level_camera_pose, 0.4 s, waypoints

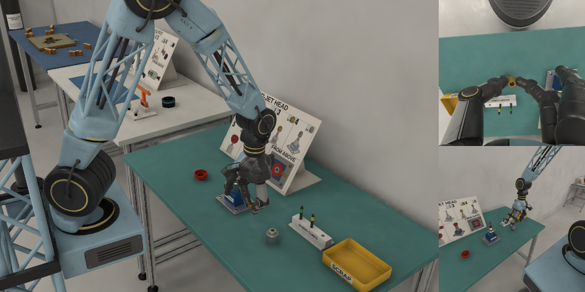R 95 774 1052, 0 100 0, -45 -1 89, 12, tips 0 -19 175, 30 95 176, 0 17 177, -30 100 175. Camera 1734, 0 48 88, 100 0 0
R524694513500600500455499589012t500500500i500500500m500500500r500500500

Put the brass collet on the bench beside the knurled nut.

R524711509500600500455500589000t500507498m500487495
